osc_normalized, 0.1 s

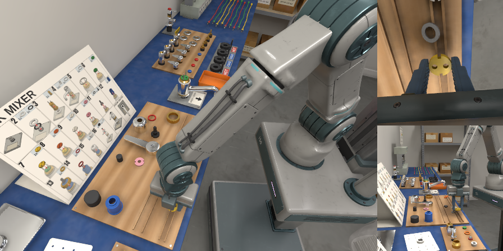R 494 204 46, 0 0 -100, -95 31 0, 32. Camera 500 431 641, -6 -66 -75, -100 -1 9

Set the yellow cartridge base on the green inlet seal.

[0.003, -0.123, 0.070, 0.000, 0.000, 0.000, 0.54]
